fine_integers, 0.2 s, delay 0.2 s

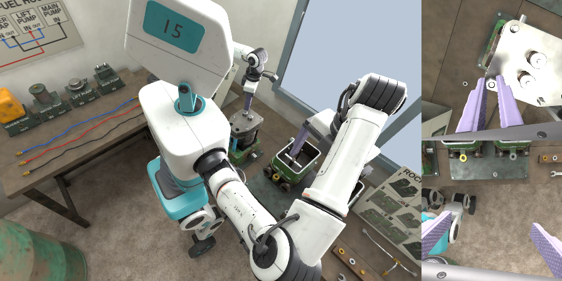R 247 -365 536, 0 0 -100, 0 -100 0, 128. L 405 96 290, 0 0 -100, -76 -65 0, 16. Base. Camera -118 -462 1036, 29 51 -81, 87 -49 1
24676,-36486,53581,31415,6,0,12800,40533,9646,29008,28500,-13187,-62,1622,0,0,0

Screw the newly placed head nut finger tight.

24660,-36496,53580,31416,3,4,12800,40517,9621,29120,28246,-13725,-61,3122,-16,0,4
